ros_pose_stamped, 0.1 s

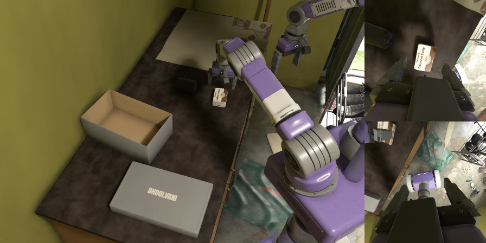R 438 -96 275, 0 0 -100, 0 -100 0, 94. L 623 59 95, 14 -10 -99, -59 -81 0, 94. Camera -306 718 1082, 60 -30 -74, -45 -90 0
right_pose: {position: {x: 0.4376, y: -0.0957, z: 0.2745}, orientation: {x: -1.000, y: 0.000, z: 0.000, w: 0.000}}
right_gripper: {position: 0.0940}
left_pose: {position: {x: 0.6226, y: 0.0595, z: 0.0946}, orientation: {x: 0.948, y: -0.307, z: 0.082, w: 0.027}}
left_gripper: {position: 0.0937}

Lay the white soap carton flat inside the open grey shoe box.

right_pose: {position: {x: 0.4376, y: -0.0958, z: 0.2745}, orientation: {x: -1.000, y: 0.000, z: 0.000, w: 0.000}}
left_pose: {position: {x: 0.6226, y: 0.0595, z: 0.0816}, orientation: {x: 0.947, y: -0.311, z: 0.081, w: 0.027}}
